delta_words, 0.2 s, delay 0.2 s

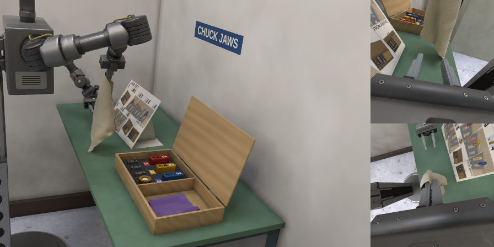R -315 481 1794, -21 87 45, 91 0 42, 2. L -404 744 1994, 41 23 -88, -91 1 -42, 40. Base. Camera 880, 4 35 93, 99 -12 0

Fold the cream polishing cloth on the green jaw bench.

R right 0 close 2 L right 0 B500500500
